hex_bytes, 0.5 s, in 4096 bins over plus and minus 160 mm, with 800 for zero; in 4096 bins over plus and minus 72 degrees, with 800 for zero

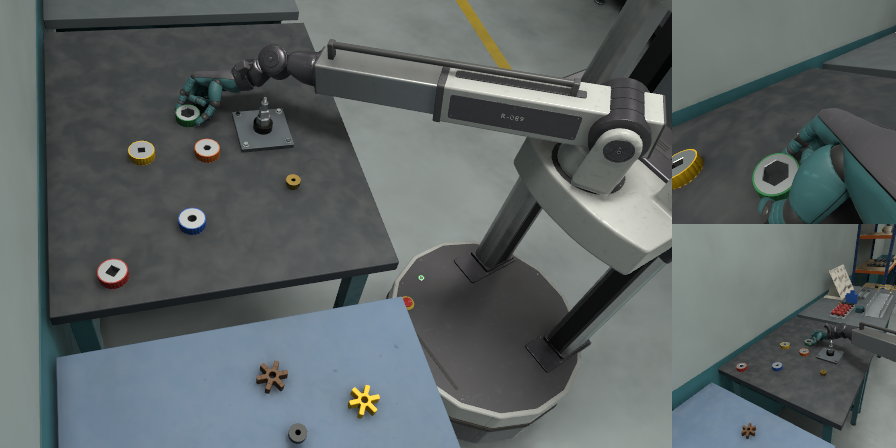R -183 999 1052, -45 65 -61, -81 0 59, 26, tips 15 13 122, 15 76 123, 7 33 81, -8 30 73, -17 31 64. Base. Camera 1015, 12 78 61, 99 -15 0

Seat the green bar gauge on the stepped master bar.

9955A94C17268008BCE358008008008057F28008027F27B18047E87B07F37EF7CC800800800
